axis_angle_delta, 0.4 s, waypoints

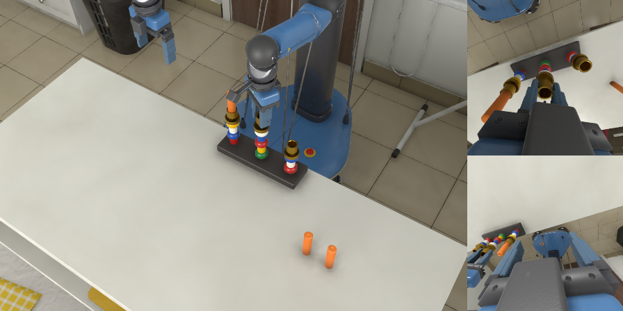R 638 2 326, 0 0 -100, 0 -100 0, 94. L 550 278 186, 1 -1 -100, 38 93 0, 29. Camera 1276 888 1217, -44 -44 -78, -67 74 -4

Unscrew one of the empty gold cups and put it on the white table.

right position: 0.0 0.0 0.0
left position: -0.1 0.1 0.5; rotation: -0.81 -0.58 -0.09 0.1; gripper: 2.1
